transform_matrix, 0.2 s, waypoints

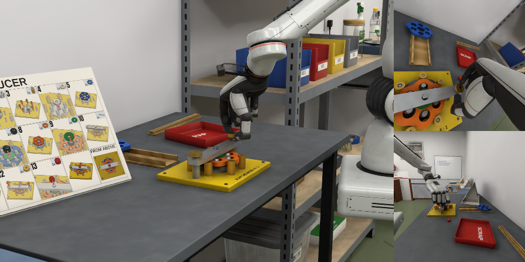R 461 40 70, 0 0 -100, 56 -83 0, 20, tips 24 37 155, 24 96 157, 9 62 106, -14 57 94, -30 56 85. Base. Camera 159 1693 501, 23 -94 -24, -97 -24 0
matrix: 0.827 0.562 -0.003 0.461 0.562 -0.827 0.000 0.040 -0.003 -0.002 -1.000 0.070; gripper: 0.020; thumb: 0.024 0.037 0.155; index: 0.024 0.096 0.157; middle: 0.009 0.062 0.106; ring: -0.014 0.057 0.094; little: -0.030 0.056 0.085
base: 0.000 0.000 0.000

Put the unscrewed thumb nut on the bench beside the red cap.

matrix: 0.827 0.562 -0.002 0.462 0.562 -0.827 0.000 0.039 -0.002 -0.002 -1.000 0.070; gripper: 0.019; thumb: 0.024 0.038 0.155; index: 0.024 0.095 0.157; ring: -0.015 0.057 0.094
